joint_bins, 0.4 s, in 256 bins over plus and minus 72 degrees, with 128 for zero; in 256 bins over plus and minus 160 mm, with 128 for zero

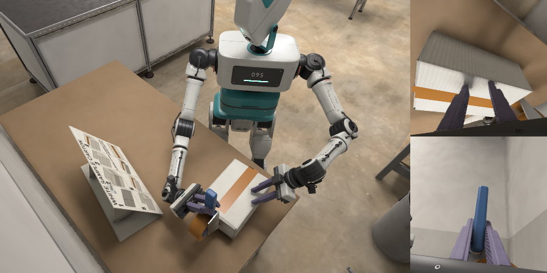R joints 44 10 -8 38 -29 72 -119, 682 -149 1050, 43 62 65, 82 -58 0, 22. L joints 68 24 -61 74 92 -78 -48, 555 17 901, 0 -59 -81, 100 0 0, 40. Torso joints 326. Base. Camera 1043 -170 1853, -63 -2 -78, -7 100 3

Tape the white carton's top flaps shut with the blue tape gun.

127 130 128 138 128 121 133 0 128 128 128 128 128 128 128 80 128 128 128 128
